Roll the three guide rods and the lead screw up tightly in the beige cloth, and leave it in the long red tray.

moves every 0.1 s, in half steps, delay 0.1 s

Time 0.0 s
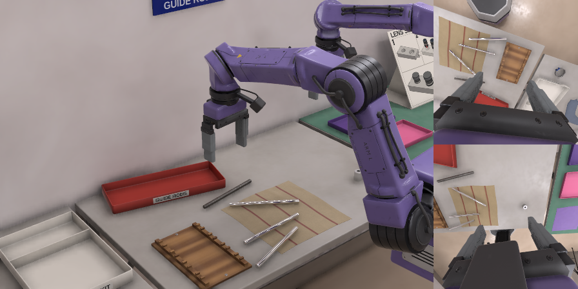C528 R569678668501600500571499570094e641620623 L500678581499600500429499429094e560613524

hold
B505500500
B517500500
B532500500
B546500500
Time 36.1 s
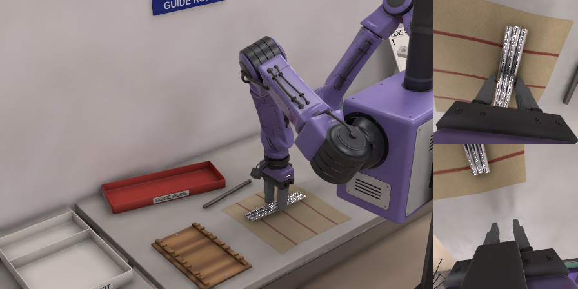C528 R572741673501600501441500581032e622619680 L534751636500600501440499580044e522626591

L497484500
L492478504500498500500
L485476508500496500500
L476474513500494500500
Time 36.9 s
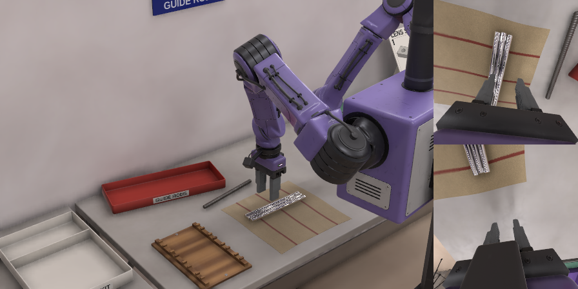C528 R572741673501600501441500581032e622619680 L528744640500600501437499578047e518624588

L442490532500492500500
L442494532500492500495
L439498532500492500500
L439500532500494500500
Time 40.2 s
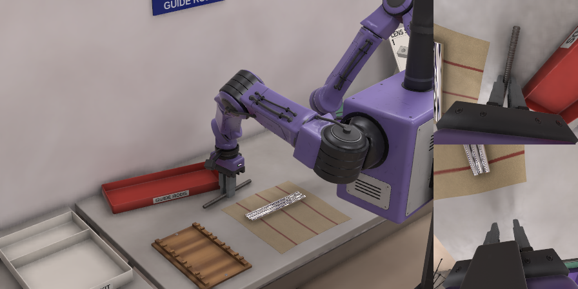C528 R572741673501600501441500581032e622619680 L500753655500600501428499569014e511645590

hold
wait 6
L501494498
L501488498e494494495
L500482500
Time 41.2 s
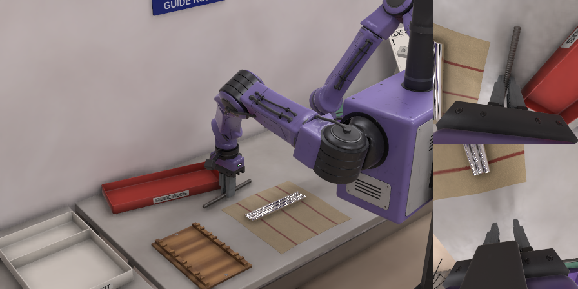C528 R572741673501600501441500581032e622619680 L500753655500600501428499569012e511645590

L500480500
L504480498
L510478495
L518478491500502500500
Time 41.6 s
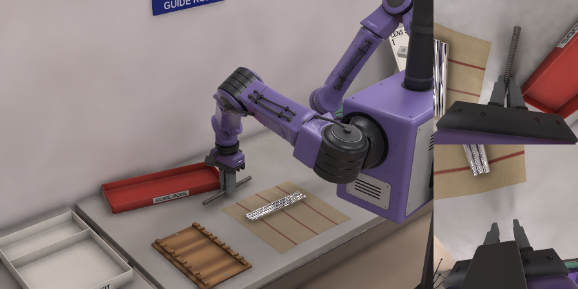C528 R572741673501600501441500581032e621619680 L501750655500600501428499570012e510643589

L527478486500504500500
L538480480500506500500
L546482473500508500500
L553484471500508500500
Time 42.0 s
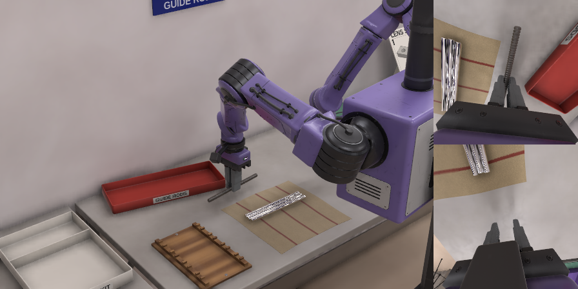C528 R572741673501600501441500581032e621619680 L506746652499600502430498572012e511636588

L557486470498508499500
L560490469498508499500
L561494468498508499500
L562498466500508500500
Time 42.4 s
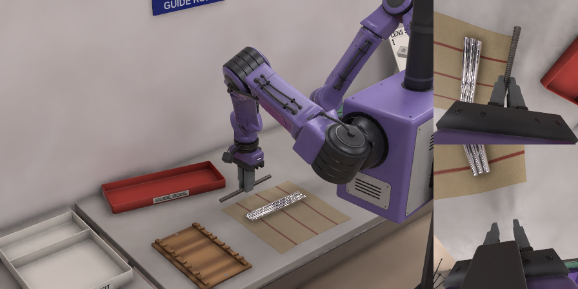C528 R572741673501600501441500581032e621619680 L516744647500600502434499575012e514629587

L562500466500508500500
L560504467500508500500e519478503
L556506471498508499500
L549508473498508499500
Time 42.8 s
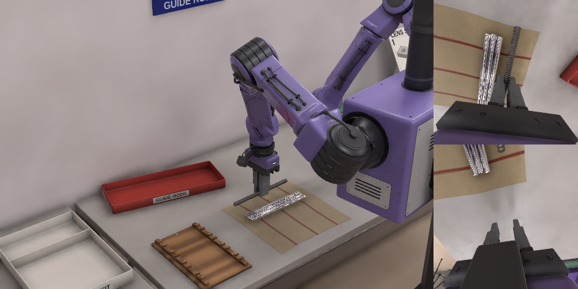C528 R572741673501600501441500581032e621619680 L526745641500600502437499578012e517625588

L542508478
L531512485500504500500
L522512490500504500500
hold
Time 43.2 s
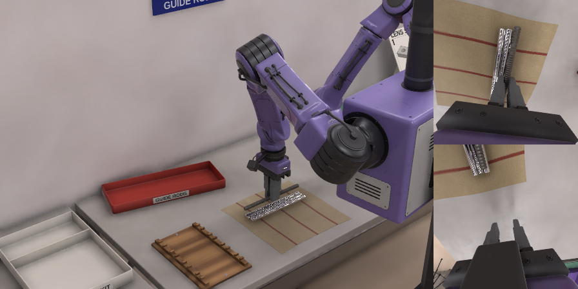C528 R572741673501600501441500581032e621619680 L533747638500600501440499580012e520624590

L504504498
hold
hold
hold
hold
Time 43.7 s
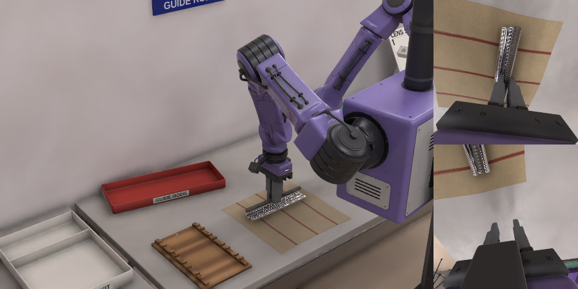C528 R572741673501600501441500581032e621619680 L533747638500600501440499580012e520625590

L500502500
L498504499
L498506499
L500506497
L501506498
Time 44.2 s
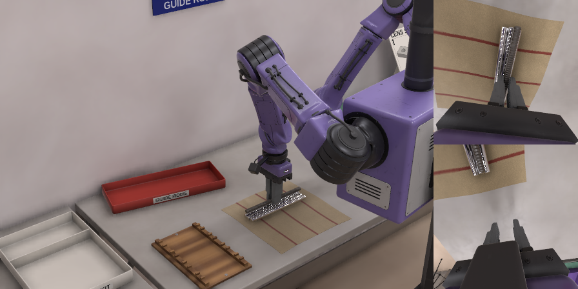C528 R572741673501600501441500581032e621619680 L533748638500600501440499580012e520625590

L501506498
L501506498
hold
L500502497500500500509
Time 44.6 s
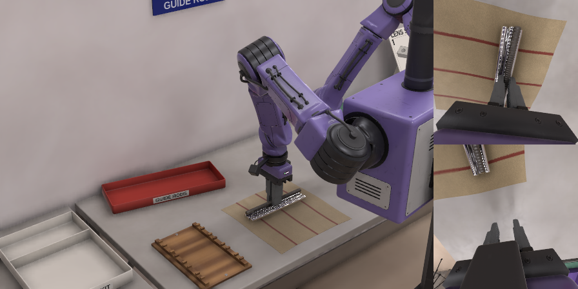C528 R572741673501600501441500581032e621619680 L533749638500600501440499580012e521626591

hold
L500500500500500500514
L500498500500500500506
hold
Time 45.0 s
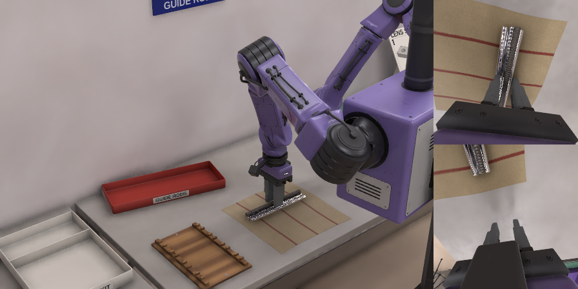C528 R572741673501600501441500581032e621619680 L533749638500600501440499580018e521626591

hold
L500500500
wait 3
L500496500500500500505
L500490500500500500506
L500484500
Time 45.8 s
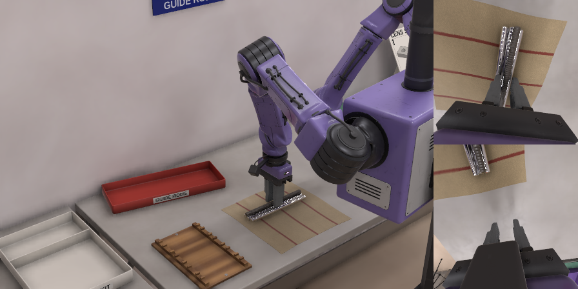C528 R572741673501600501441500581032e621619680 L533749638500600501440499580024e521626590

L501480498500500500504
L501478498
L500476500
L500480500
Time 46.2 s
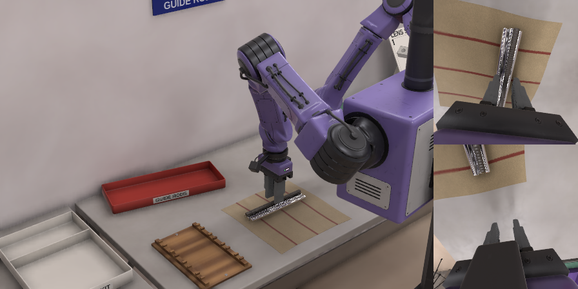C528 R572741673501600501441500581032e621619680 L533746637500600501440499580028e521624589

L498484499
L498490499
L500494500500500500505
L500498500
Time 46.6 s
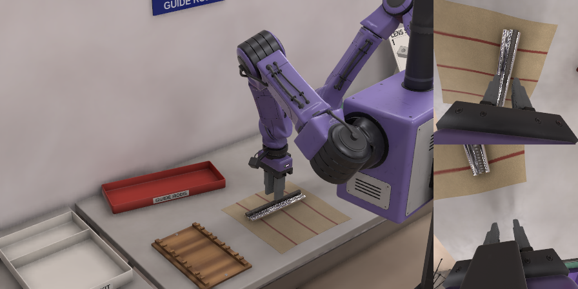C528 R572741673501600501441500581032e621619680 L533743637500600501440499580030e520622588

L500500500500500500497
hold
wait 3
R491500498 L494500500
R481500495500500500503 L486500501
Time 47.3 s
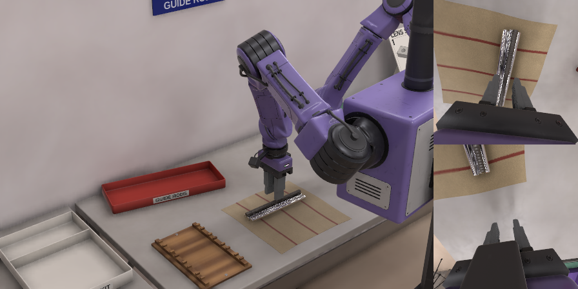C528 R572741673501600501441500581032e621619680 L533743637500600501440499580030e520622588

R467500490 L476500503
R455502485500500500497 L469500503
R446502481 L462500505
R440502481 L455500504
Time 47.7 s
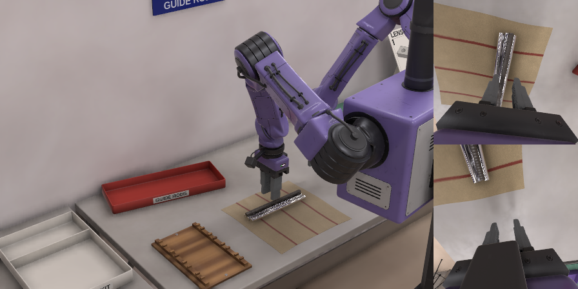C528 R567741671501600501441500581031e618620679 L530743638500600501440499580030e518622587

R434506479 L451502506
R428510476 L446506505500500500503
R425512474e450530484 L445508506
R427512472502500501503e452532483 L444512505500500500496
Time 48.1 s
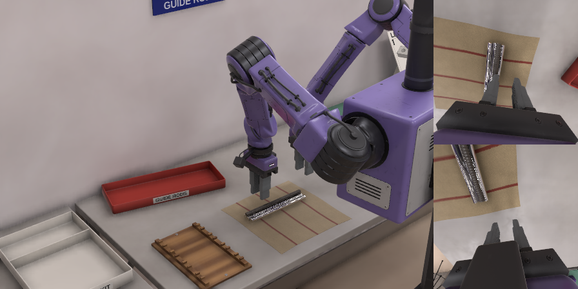C528 R555743667501600501441500581031e607625676 L521744639500600501440499580033e513625584

R431516473 L446516505
R437522476500500503494 L452522504
R444526479 L462526505
R455528483499500502500 L472528505
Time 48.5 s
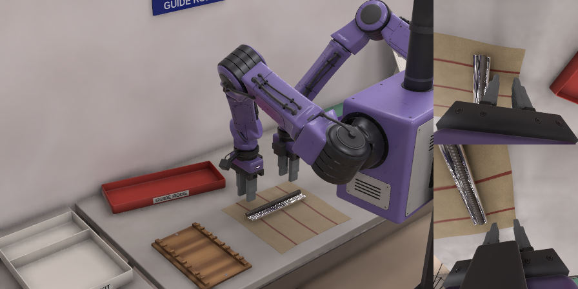C528 R543746663500600501441499581028e600631673 L512747640500600501440500580029e509630583

R468528489 L483526504
R482528493 L490524502
R493520496 L497516500
R498514499 L500512500
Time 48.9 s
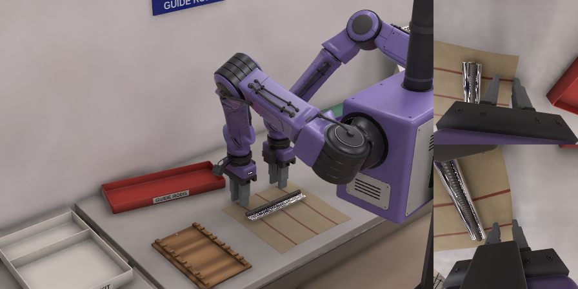C528 R538751661500600501441500581028e596636671 L509751640500600501440499580029e508634584

R499510502 L500508500
R500510503 L500508500
R499508502 L499508502
R500506500 L500508500
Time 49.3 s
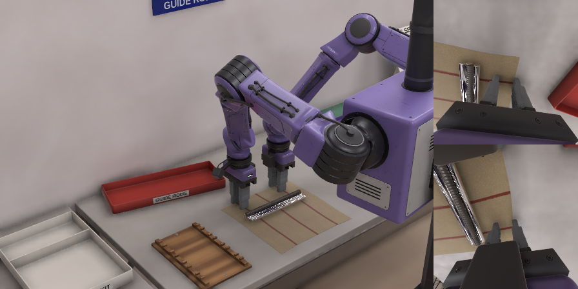C528 R538753661500600501441499581028e595637671 L509753640500600501440499580029e508635585

R501504498 L500506500500500500497
hold
hold
hold
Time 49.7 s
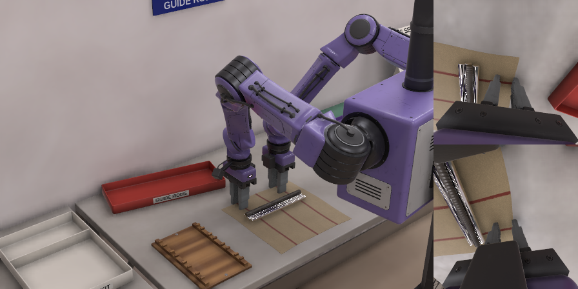C528 R538753661500600501441499581028e595637671 L509753640500600501440499580026e508635585

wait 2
R500502500500500500497 L501504498500500500497
R501502498500500500493 L503504497500500500496
L504504495
R503502497500500500497 L504504495500500500497
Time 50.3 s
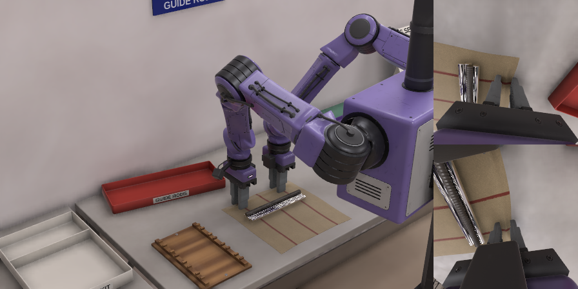C528 R538753661500600501441499581021e595637671 L509753640500600502440499580022e508635585

R503502497 L504504495
R503502497500500500497 L504504495500500500497
R503502497
R504502495500500500497 L504504495498500499497
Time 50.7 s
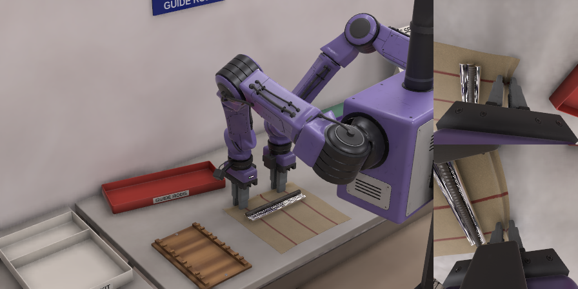C528 R538753660500600501441499581015e595637671 L509753640500600502440498580016e509634585

L502504494
R504504495498500499497 L502504494498500499497
L502504494
R503502497 L504504495
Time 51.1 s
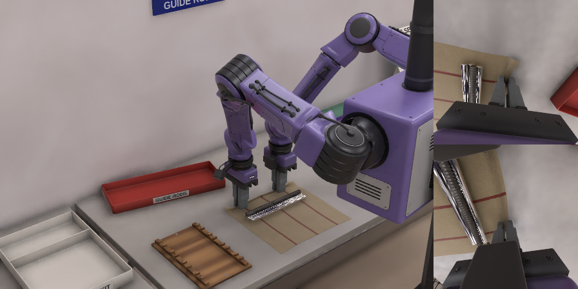C528 R539753659500600501441499580008e595636671 L510753639500600501440499580010e509634585

hold
hold
hold
R501502498500500500497 L503504497500500500497
R503502497 L504504495500500500495
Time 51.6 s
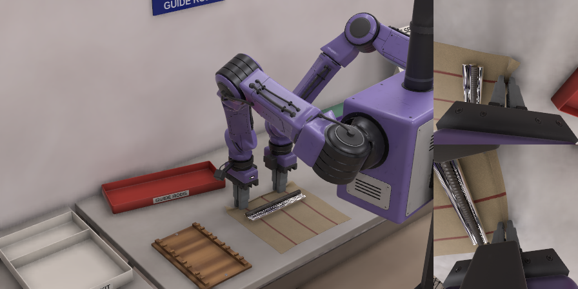C528 R539753659500600501441499580008e595636671 L510753639500600501440499580010e509634585

R504502495 L505504494
R504502495
L504504495
hold
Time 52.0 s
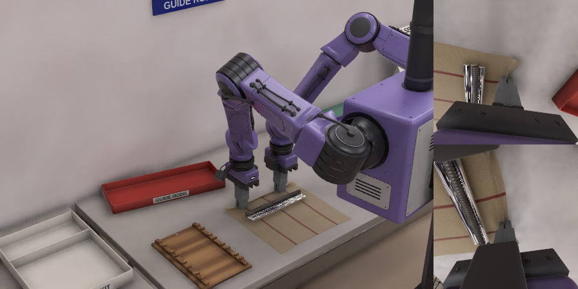C528 R540753659500600501441499580002e595636671 L510753638500600502440498580002e509633585

hold
hold
R501498498504500501500 L501498498502500501500
R503490497507500504500 L503492497506500505500
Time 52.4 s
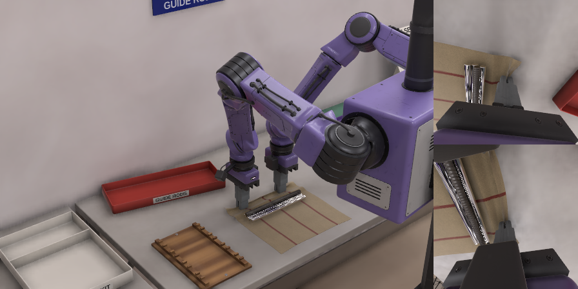C528 R540753658500600501441499581002e595636670 L510753638500600502440498580002e509633585

R504482493514500509500 L504486495511500509500
R505476491515500513500 L505478494515500513500e529452503
R507472488521500515500e482438440 L511474491521500515500
R512474489523500517500e478434424 L512472489524500518500
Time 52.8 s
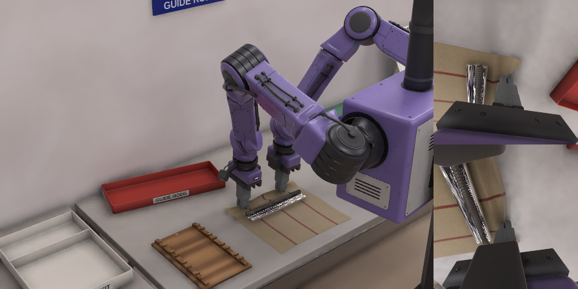C528 R540750657493599510441488580002e593627664 L511750637493599510441488579002e514626585

R509480492518500513500e482452435 L509480492518500513500
L504488495
hold
hold
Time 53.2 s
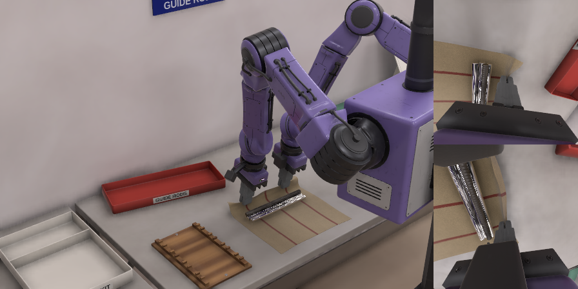C528 R542747656488598518442478579002e590621656 L513747636488598518441478578002e522619588

hold
hold
hold
hold
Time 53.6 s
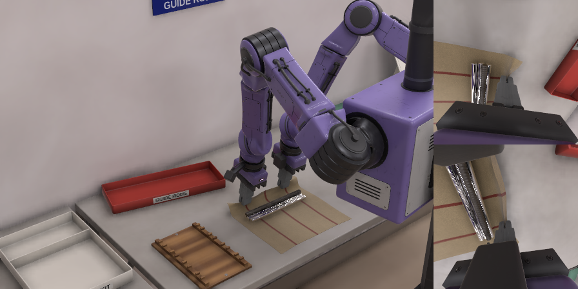C528 R541747656488598518442479579002e590621656 L512747636488598518441478578002e522620588

hold
hold
Le488502495
L501500498e470508485
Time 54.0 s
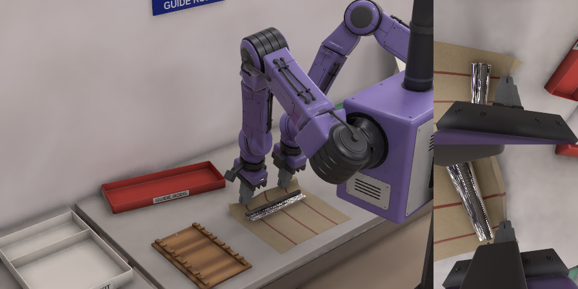C528 R541747656488598518442479579002e590621656 L512747636488598518441478578002e522620588

Le453514476
Le442522467
Le439526464
Re514512530
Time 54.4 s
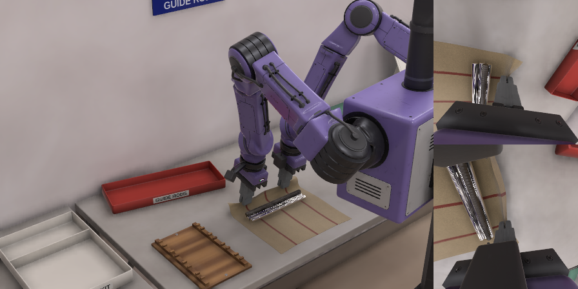C528 R542747656488598518442479579002e590621656 L513747636488598518441479578002e513623583

R501500498e528528563
Re545548590 Le492504494
Re551562595
Re553576592
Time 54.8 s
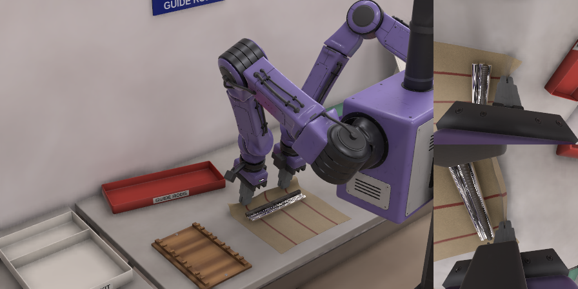C528 R542747656488598518442479579002e596628668 L513747636488598518441478578002e510624581

Re557582585
Re557590575
R500496500505500504500e547570553 L501496498505500504500
R505490497511500509500e523526522 L504490495511500509500
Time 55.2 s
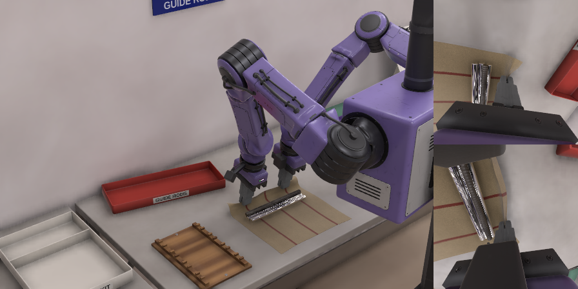C528 R542747656488598518442479579002e603638679 L512747636488598518441478578002e510624581

R508484491518500515500e500488497 L506484487518500515500e557456522
R511480483524500518500e484470484 L511484478521500518500e533466507
R514482478527500520500e477474478 L513484475526500519500e489488483
R515486476530500520500e472480474 L517488477529500519500e455512467
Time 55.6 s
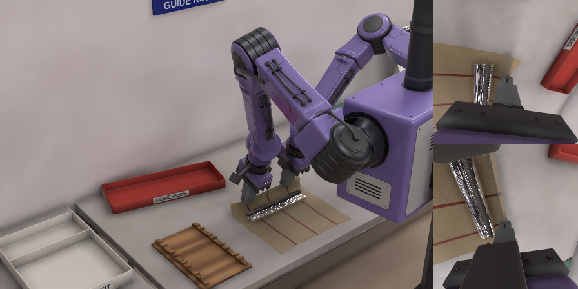C528 R543745654480594528444466576002e606640681 L514745634479594527444466575002e517619583

R515492476530500520500 L517490480530500520500e443528465
R517496477529500522500 L517494480530500520500
R517498477529500522500 L518496479530500523500
R518502479529500522500 L518500479530500523500
